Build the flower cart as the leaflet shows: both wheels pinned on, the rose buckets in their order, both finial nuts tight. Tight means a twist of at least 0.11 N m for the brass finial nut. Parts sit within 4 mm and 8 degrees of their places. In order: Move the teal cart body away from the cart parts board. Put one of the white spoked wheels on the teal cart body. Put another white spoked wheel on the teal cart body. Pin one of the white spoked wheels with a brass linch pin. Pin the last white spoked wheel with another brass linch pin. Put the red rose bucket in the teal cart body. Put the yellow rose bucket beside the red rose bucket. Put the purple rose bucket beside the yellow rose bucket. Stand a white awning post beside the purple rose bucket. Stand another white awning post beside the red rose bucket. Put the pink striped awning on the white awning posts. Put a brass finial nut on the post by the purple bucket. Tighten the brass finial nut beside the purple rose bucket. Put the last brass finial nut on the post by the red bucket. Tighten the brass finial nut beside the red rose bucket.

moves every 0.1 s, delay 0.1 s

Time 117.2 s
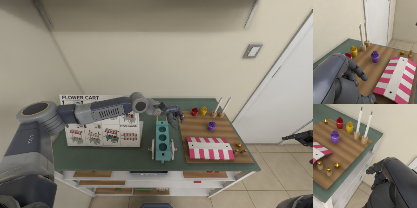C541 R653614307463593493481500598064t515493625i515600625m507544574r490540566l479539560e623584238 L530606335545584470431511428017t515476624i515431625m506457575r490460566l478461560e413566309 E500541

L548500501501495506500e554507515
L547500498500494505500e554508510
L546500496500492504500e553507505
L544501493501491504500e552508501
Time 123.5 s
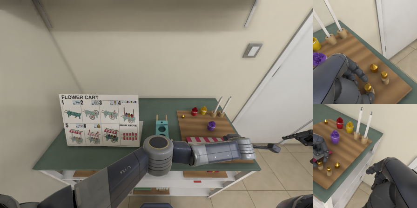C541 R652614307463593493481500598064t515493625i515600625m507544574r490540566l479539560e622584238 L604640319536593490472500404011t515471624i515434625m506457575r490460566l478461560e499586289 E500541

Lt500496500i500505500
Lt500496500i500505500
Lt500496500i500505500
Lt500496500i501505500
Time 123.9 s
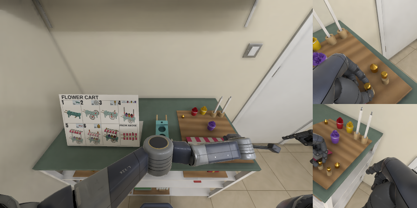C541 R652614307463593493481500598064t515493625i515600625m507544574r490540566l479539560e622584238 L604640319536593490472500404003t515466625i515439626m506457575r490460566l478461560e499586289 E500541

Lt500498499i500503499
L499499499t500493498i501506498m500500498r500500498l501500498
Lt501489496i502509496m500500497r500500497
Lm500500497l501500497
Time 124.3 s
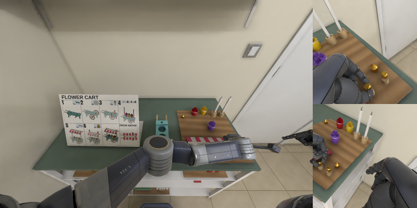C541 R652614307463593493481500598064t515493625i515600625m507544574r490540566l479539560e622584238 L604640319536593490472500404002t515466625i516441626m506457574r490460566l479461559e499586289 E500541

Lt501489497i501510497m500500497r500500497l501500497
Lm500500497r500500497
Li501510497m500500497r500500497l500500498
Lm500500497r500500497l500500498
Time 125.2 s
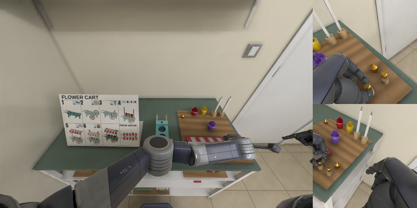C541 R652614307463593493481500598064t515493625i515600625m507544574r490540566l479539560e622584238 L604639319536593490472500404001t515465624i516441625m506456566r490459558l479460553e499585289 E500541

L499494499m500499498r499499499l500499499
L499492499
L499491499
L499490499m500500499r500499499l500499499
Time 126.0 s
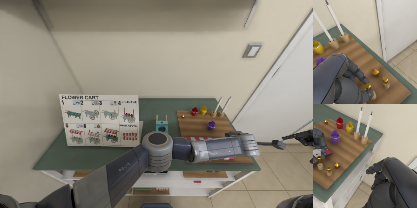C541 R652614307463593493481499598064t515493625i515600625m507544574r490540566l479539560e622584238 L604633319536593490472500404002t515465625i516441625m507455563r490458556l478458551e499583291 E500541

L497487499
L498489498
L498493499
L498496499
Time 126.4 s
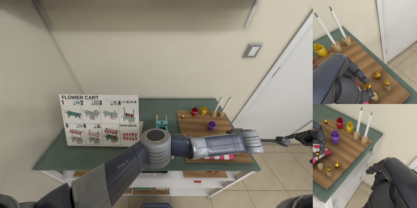C541 R652614307463593493481500598064t515493625i515600625m507544574r490540566l479539560e622584238 L604628319536593490472500404002t515465625i516441625m507455563r490458556l478458551e498581292 E500541

hold
L499499499
hold
hold
Rt500507500i499493500 L492493499
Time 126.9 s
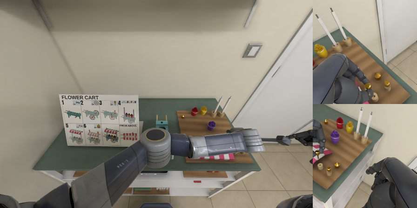C541 R652614307463593493481500598064t515493625i515600625m507544574r490540566l479539560e622584238 L603627319536593490472500404002t515465625i516441625m507455563r490458556l478458551e498581292 E500541

Rt500511500i499490500 L483487499500501500500
R498499500500499500500t500510499i500490499 L476484500
R497499500t500509499i500491499 L472482500499501500500
R497499499500499500500t500511500i500489500 L469480500499502500500e473498520
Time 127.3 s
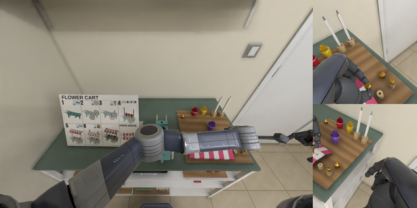C541 R652614307463593493480499598048t515503625i515590626m507544574r490540566l479539560e622584238 L597623319536593490471501404002t515465625i516441625m507455563r490458556l478458551e492581298 E500541

R497500498t500512500i500487500 L466480500500502500500
R497500499500499500500t500512500i500488500 L465483500500502500500
R496500500t500509500i500489500 L464487499499502501500
R495500500500499499500t500508500i500495500 L464491499499502501500e470503512
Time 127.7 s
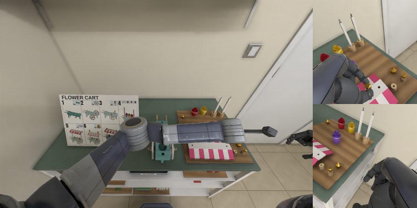C541 R652615307463593492479500598028t515516624i515576625m507544574r490540566l479539560e622585238 L583615319536592489469501405001t515465625i516441625m507455563r490458556l478458551e478582306 E500541

R495500500500498500500t500502500i500497500 L463493501500502500500
R495500500t500503500 L462495501500502500500
R495500501500499500500i500496499 L461497500499503501500e466506507
R495501500t501508498i501490498m500500498r500500498l500500498 L460498500499503501500
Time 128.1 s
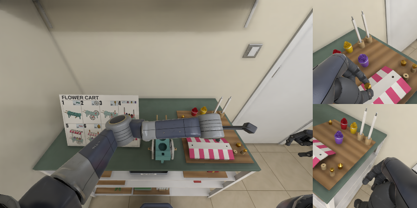C541 R650615308463592491477500597019t515522624i515570625m507544574r490540566l479539560e622585238 L567612320536592488467500406001t515465625i516441625m507455563r490458556l478458551e464585311 E500541

R494501500500499500500t500503500i500497500m499500500r499500500l500500499 L459497501500503500500
R494500500500498500500t500499500i500503501r500500501l500500501 L458497502e460506500
R493500501m500500502l500500501 L457497502500502500500
R493500501501499499500 L458497502500503501500
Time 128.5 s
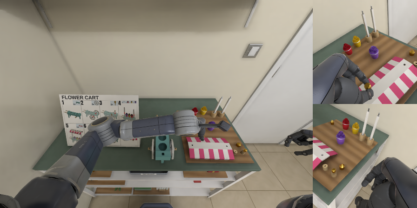C541 R648616308463592490475500597013t515526624i515566625m506544573r490540565l479539559e622586238 L550611321535593486463500407001t515465625i516441625m507455563r490458556l478458551e447588312 E500541

R493501500501499499500 L459498501499503501500e462505494
R493500500500498500500 L460498501
R493500501 L461499502500502500500
R493500501500499500500 L463500502e465505486
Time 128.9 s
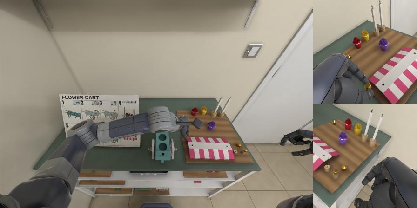C541 R646616309464593490473500596017t515524624i515569625m506544575r490540566l478539560e621588238 L532610322534593484460499408001t515465625i516441625m507455563r490458556l478458551e429591309 E500541

R492502501500499500500 L465500501500502500500
R492502501500498500500 L466500499
R492501501 L465500499500501500500
R492502501500499500500 L465501499501501499500e469507476
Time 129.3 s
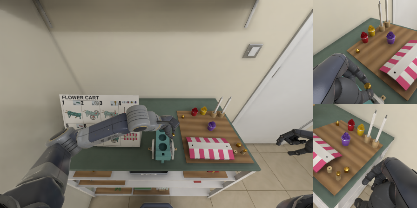C541 R643617310464593489471500596017t515524624i515569625m506544575r490540566l478539560e621589238 L516610322534593484458500409001t515465625i516441625m507455563r490458556l478458551e414594302 E500541

R491503502500498500500 L465503498501501498500
R489504502 L466505497501501498500
R488504501500498500500e498504497 L469506496
R488505501 L473506496501500499500
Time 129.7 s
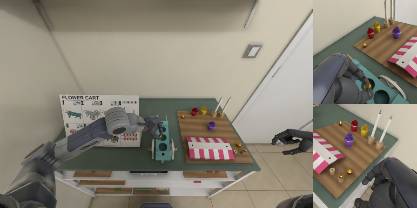C541 R639619311464593488469500595017t515524624i515569625m506544575r490540566l478539560e620592238 L501612322537592485456502410001t515465625i516441625m507455563r490458556l478458551e401599289 E500541

R488506503501499500500 L477506496501500498500
R487507504501498500500 L483506497
R486506505500498500500 L489507498e493503486
R485507505500498500500 L495508498
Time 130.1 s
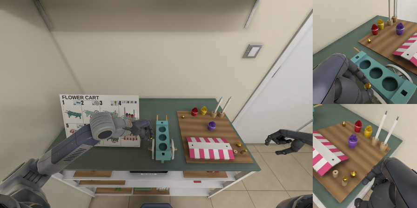C541 R635621312465593488467500594017t515524624i515569625m506544575r490540566l478539560e619594237 L492614321538591486457504410001t515465625i516441625m507455563r490458556l478458551e394604277 E500541

R485508504500498500500 L497509498
R485508504500498500500 L498510498501500500500
R484507504 L499511498
R484508504500498500500 L499513498
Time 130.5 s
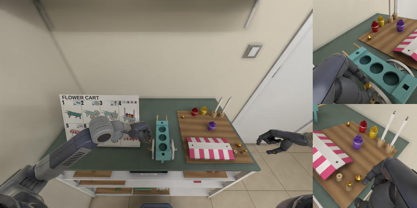C541 R628626315465593486463500593017t515524624i515569625m506544575r490540566l478539560e617598237 L490619320538591486456505410001t515465625i516441625m507455563r490458556l478458551e394606273 E500541

R484508504500498500500e497505500 L498514498
R485508504 L499513498
R487507503501499500500 L499511498
R489505502 L499509498
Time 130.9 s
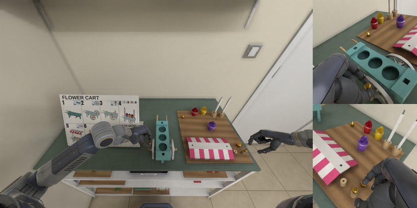C541 R621630317465593485461500592017t515524624i515569625m506544575r490540566l478539560e615601237 L490625320538591486456505410001t515465625i516441625m507455563r490458556l478458551e394609268 E500541

R492504502500499500500 L499506499
L499503499
R498500500
R499499499
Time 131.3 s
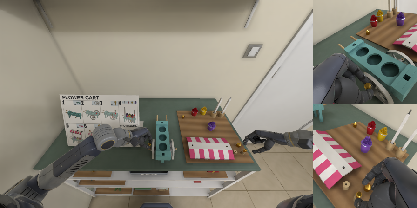C541 R618632318465593485460500592017t515524624i515569625m506544575r490540566l478539560e614603237 L490628320538591486456505410001t515465625i516441625m507455563r490458556l478458551e395611266 E500541

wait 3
L499500499
hold
L499501499
L499502499
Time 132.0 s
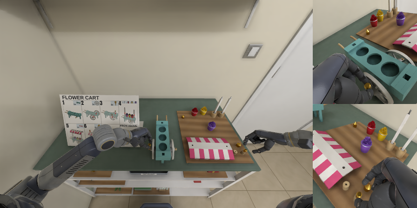C541 R618632318465593485460500592017t515524624i515569625m506544575r490540566l478539560e614603237 L490628320538591486456505410001t515465625i516441625m507455563r490458556l478458551e394611266 E500541

L499502499
L499502499
L499502498
L499502499
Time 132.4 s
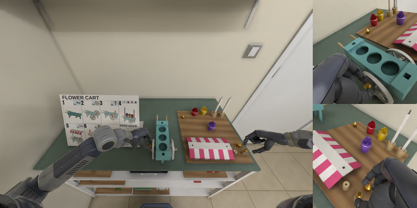C541 R618632318465593485460500592017t515524624i515569625m506544575r490540566l478539560e614603237 L490629320538591486456505410001t515465625i516441625m507455563r490458556l478458551e395611265 E500541

L499502499
L499502499
L499502499
hold
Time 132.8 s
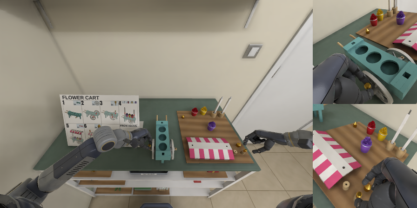C541 R618632318465593485460500592017t515524624i515569625m506544575r490540566l478539560e614603237 L490629320539591487456505410001t516465625i516442625m507455563r490458556l478458551e395612265 E500541

hold
L499502499500499500500
L500502499500498500500
L500502499500497500500e500501501
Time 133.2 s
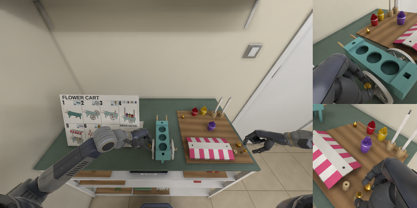C541 R618632318465593485460500592017t515524624i515569625m506544575r490540566l478539560e614603237 L490630320539591487457506410001t516465625i516442625m507455563r490458556l478458551e395612265 E500541

L499502499499496500500
L499501499499495501500
L499501499500495501500
L499501500500495500500
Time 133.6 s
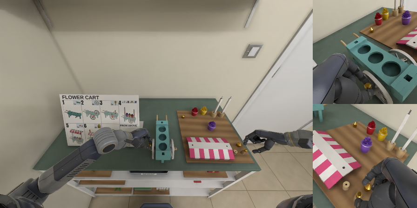C541 R618631318465593485460500592017t515524624i515569625m506544575r490540566l478539560e614603237 L490629320539591489463505407001t516465625i516442625m507455563r490458556l478458551e395612265 E500541

L499501499500496500500
L500501499500497500500
L499501499500498500500
hold
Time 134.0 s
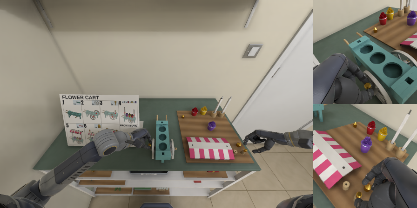C541 R618631318465593485460500592017t515524624i515569625m506544575r490540566l478539560e614603237 L490629320540591491468505405001t516465625i516442625m507455563r490458556l478458551e397614264 E500541

L499502499500499500500
hold
hold
Lt500487496i502510497r500499500
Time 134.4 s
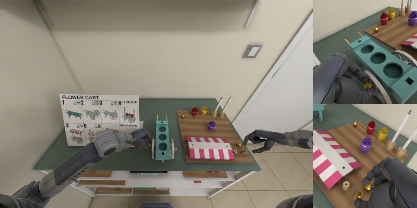C541 R618631318465593485460500592017t515524624i515569625m506544575r490540566l478539560e614603237 L490629320540591492469505405001t516465625i516442625m507455563r490458556l478458551e397614263 E500541

L500502499t500486495i502511496
Li502512496
L499503499
L499503499t500488496
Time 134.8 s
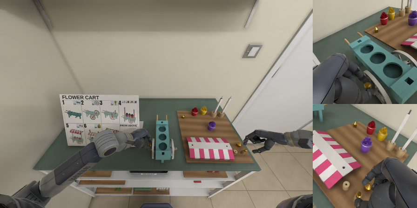C541 R618631318465593485460500592017t515524624i515569625m506544575r490540566l478539560e614603237 L490629320540591492469505405001t516464624i516441626m507455563r490457556l478458550e397614264 E500541

L499504499
L500505499
L500505500
L499505500
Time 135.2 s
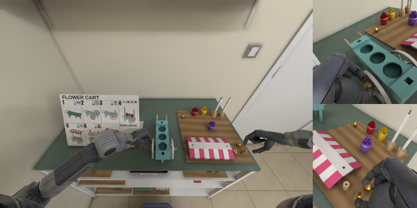C541 R618631318465593485460500592017t515524624i515569625m506544575r490540566l478539560e614603238 L490630320541591492469505405001t516464624i516441626m507455563r490457556l478458550e397615263 E500541

hold
hold
hold
hold
